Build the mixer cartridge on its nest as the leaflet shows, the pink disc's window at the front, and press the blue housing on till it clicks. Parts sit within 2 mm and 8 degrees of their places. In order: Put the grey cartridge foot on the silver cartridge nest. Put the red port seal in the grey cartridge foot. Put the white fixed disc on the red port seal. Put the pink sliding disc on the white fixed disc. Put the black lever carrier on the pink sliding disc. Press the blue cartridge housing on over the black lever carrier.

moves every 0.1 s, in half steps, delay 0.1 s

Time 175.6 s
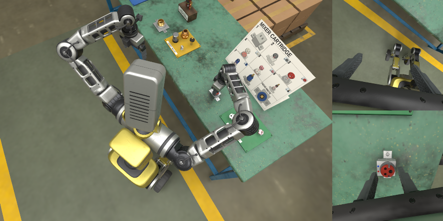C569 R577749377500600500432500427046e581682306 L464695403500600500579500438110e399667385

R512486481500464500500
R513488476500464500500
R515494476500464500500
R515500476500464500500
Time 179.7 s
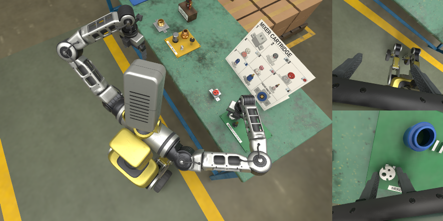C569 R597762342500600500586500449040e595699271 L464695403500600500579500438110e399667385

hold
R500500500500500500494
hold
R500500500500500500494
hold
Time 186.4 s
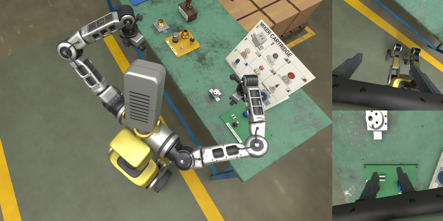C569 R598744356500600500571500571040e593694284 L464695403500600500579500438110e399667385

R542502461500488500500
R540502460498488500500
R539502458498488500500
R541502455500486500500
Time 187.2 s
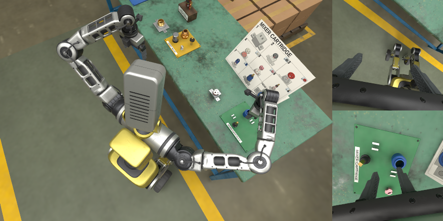C569 R617745337500600500555500583040e595700270 L464695403500600500579500438110e399667385

R539500458500488500500e498504474
R539502458500486500500e496500476
R538504460500486500500e497504478
R538508460500488500500e500512482
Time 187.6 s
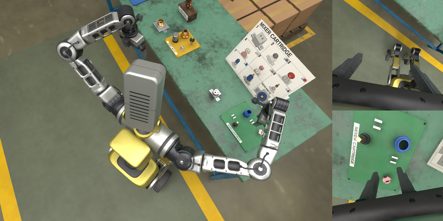C569 R625745328500600500546500589040e594701264 L464695403500600500579500438110e399667385

R537520465500488500500
R535534467498488500500
R529544473498490499500
R520546481500494498500
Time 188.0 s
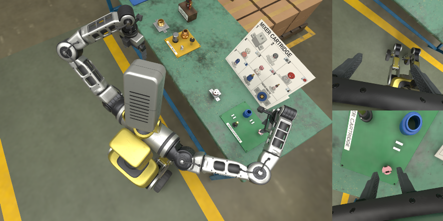C569 R633752321500600500538500592040e594705261 L464695403500600500579500438110e399667385

R510542491
R504532499
R500516502
hold
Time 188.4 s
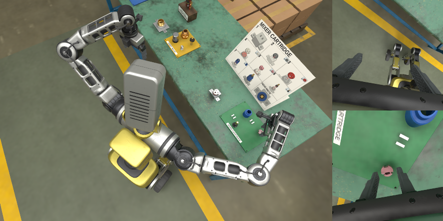C569 R634759320500600500538500593040e595708260 L464695403500600500579500438110e399667385

hold
R498504500
R498506499
R498510499
R498512500
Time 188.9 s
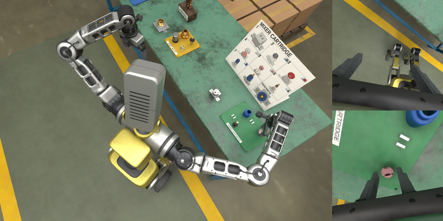C569 R634760320500600500538500593040e595708259 L464695403500600500579500438110e399667385

R498510500
R500506498
R500504498
hold
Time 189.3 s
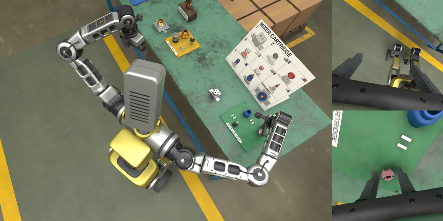C569 R634762320500600500538500593040e595709259 L464695403500600500579500438110e399667385

hold
R500500500500500500494
hold
hold
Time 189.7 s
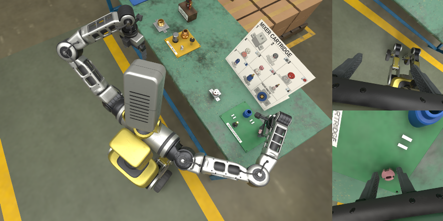C569 R634762320500600500538500593034e595709259 L464695403500600500579500438110e399667385

R500500500500500500494
hold
R500500500500500500494
hold
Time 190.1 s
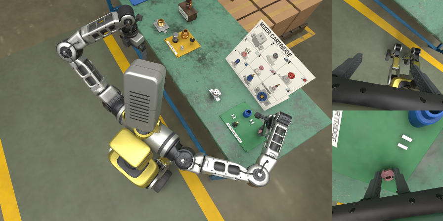C569 R634762320500600500538500593027e595709259 L464695403500600500579500438110e399667385

hold
hold
R500500500500500500494
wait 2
R500488500
R500474502
R497460505500504500500
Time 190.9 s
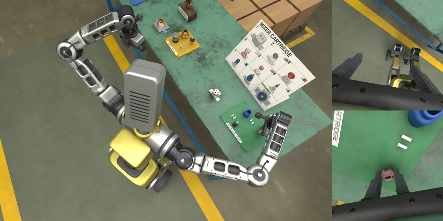C569 R634759320500600500538500593027e595708259 L464695403500600500579500438110e399667385

R494454508500512500500
R490452511500520500500
R485452516500526500500
R482460519500530500500
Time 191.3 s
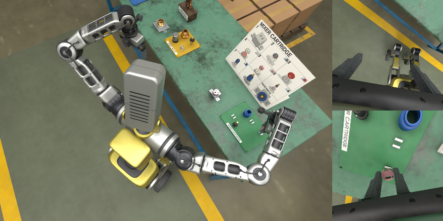C569 R632749322501600500550500586027e594705261 L464695403500600500579500438110e399667385

R481470523500532500500e500480516
R477484526500532502500e499482515
R471492527500534502500
R471496527500536500500
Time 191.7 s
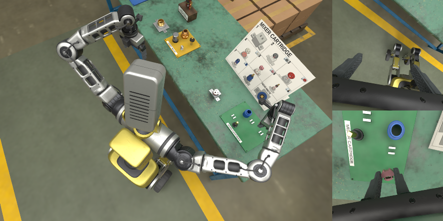C569 R626744328500600500571500571027e594701264 L464695403500600500579500438110e399667385

R471498527500536500500
R472498529500534500500
R472496529500534500500
R472496529500536500500
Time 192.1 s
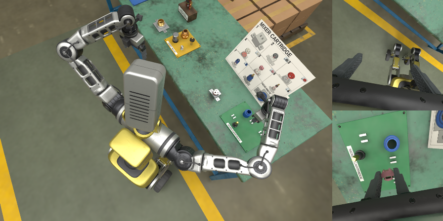C569 R620743334500600500587500549027e595700268 L464695403500600500579500438110e399667385

R470498532502536500500
R468500532502536500500
R465502533500536500500
R463502535500536502500e498486525
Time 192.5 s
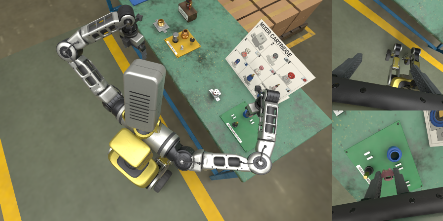C569 R613743341500600500597500523027e595698272 L464695403500600500579500438110e399667385

R464502537500536502500e496482528
R462502538500536500500
R462504538500534500500
R466504539500534500500
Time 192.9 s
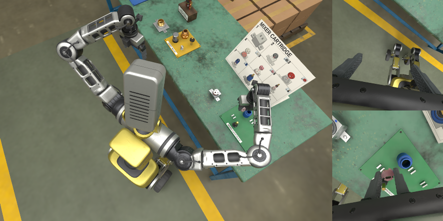C569 R604744350500600500600500496027e594695278 L464695403500600500579500438110e399667385

R467502536500536500500
R465502535500536500500
R463502535502536500500
R463504535502536500500
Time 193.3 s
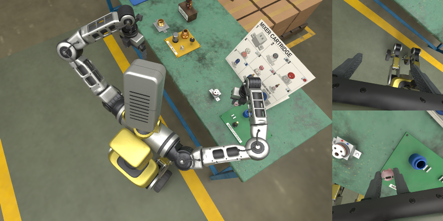C569 R597745358500600500595500468027e593693286 L464695403500600500579500438110e399667385

R463504535500536500500
R464502537500536500500
R464500537500534500500e484484539
R464502537500534500500e482484539
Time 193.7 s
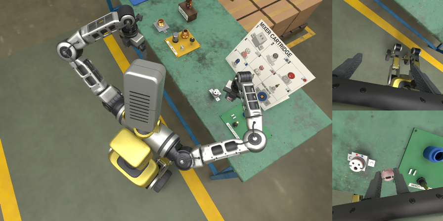C569 R588745366500600500583500444027e590690294 L464695403500600500579500438110e399667385

R466502539500536500500e484488539
R465506537500536502500
R465510537502536501500
R465516535502534500500
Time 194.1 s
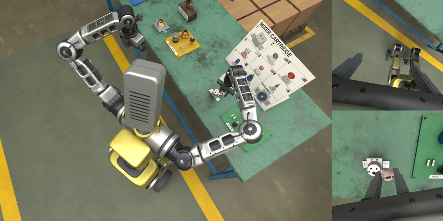C569 R581747374500600500564500423027e587688302 L464695403500600500579500438110e399667385

R470520532500532500500
R482522521500522500500
R494522510
R499514502
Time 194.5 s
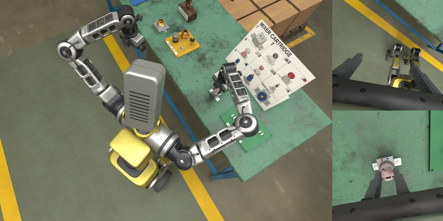C569 R576751379500600500550500414027e585689308 L464695403500600500579500438110e399667385

R500504500500500500500
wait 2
R500500500
R498502500
R498504500
R500506500
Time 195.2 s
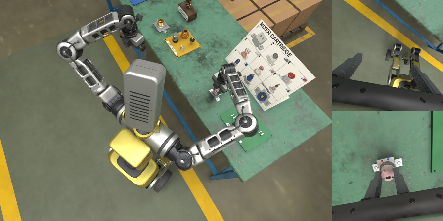C569 R576752379500600500550500414027e585690308 L464695403500600500579500438110e399667385

R500506502
R500506502
R500504500
hold
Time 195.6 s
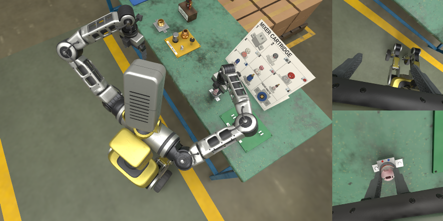C569 R576753379500600500550500414027e585690308 L464695403500600500579500438110e399667385

hold
R500502498500500500514
R500502498500500500510
R500502500
hold
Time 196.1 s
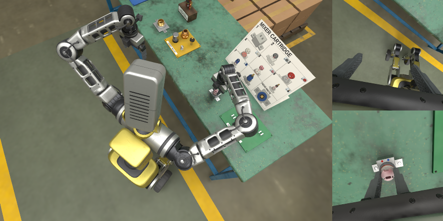C569 R576753379500600500550500414027e585690308 L464695403500600500579500438110e399667385

hold
hold
hold
hold
R500486500
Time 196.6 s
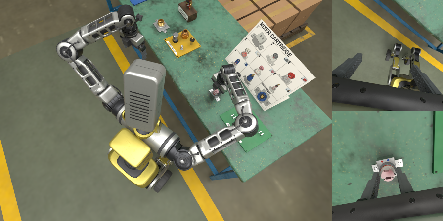C569 R576754379500600500550500414037e585690308 L464695403500600500579500438110e399667385

R502472500
R506462490500504500500
R511460477500508500497
R517466465500512500500
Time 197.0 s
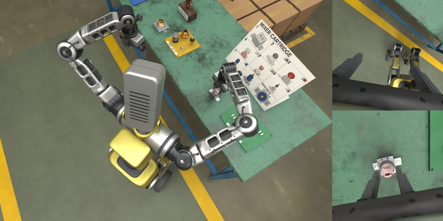C569 R577747378500600500549500413036e585687305 L464695403500600500579500438110e399667385

R521474460498514500500
R524486455498514500500
R525496451500514500500e511494450
R525502449500514500500
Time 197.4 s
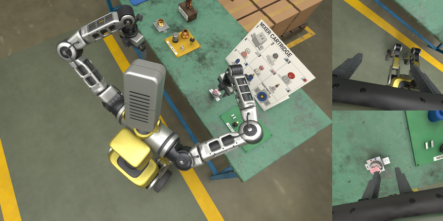C569 R582743368500600500539500408034e588686295 L464695403500600500579500438110e399667385

R523502447500516500497
R523502447500516500500
R523502449498516500500
R525502449498516500500
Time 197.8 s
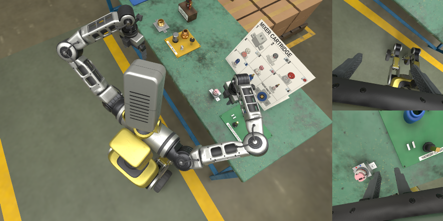C569 R587743357500600501528501404031e590687283 L464695403500600500579500438110e399667385

R527502448500514500500
R526500447500514500500
R526500445500516500497
R526502445500516500500
